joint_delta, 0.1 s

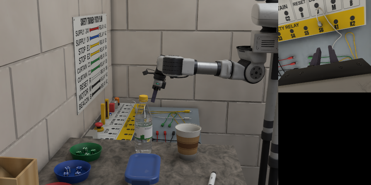R joints -27 96 95 107 -79 -83 -89, 729 -205 121, 25 3 -97, 14 -99 0, 25. Torso joints 684. Base. Camera 363 1634 641, 23 -94 -25, -97 -24 0

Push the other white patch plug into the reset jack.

R512456459432319435550500 T499 B500500500
